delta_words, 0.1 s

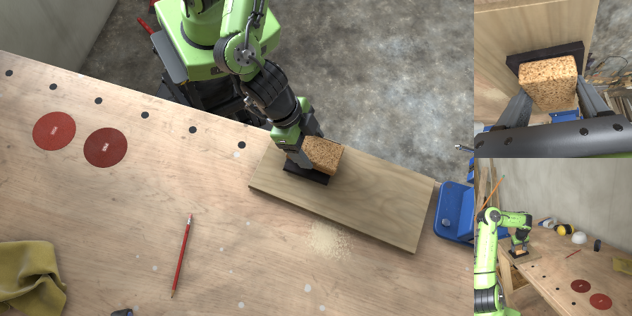R 158 859 362, 49 85 -20, 37 0 93, 65. Camera 923, 0 93 37, 100 0 0

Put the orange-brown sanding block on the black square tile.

R down 2 near 1 close 14
